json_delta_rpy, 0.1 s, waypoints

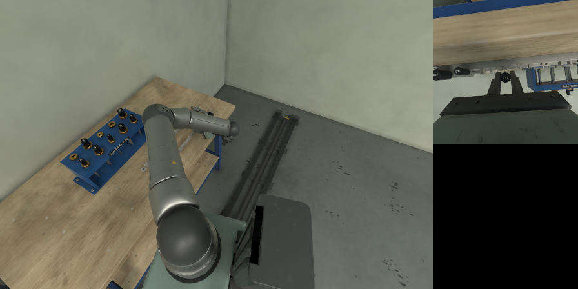R 209 -567 44, 85 -24 -48, 28 96 1, 20. Base. Camera -50 78 825, 14 -58 -80, -97 -24 0

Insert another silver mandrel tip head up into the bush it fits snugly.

{"arm": {"position": {"x": 44.3, "y": 33.8, "z": 62.4}, "rotation": {"roll": 8.2, "pitch": 4.9, "yaw": -6.9}, "grip": 0.00}, "base": {"forward": -0.1, "left": 0.0, "turn_left": 0.0}}
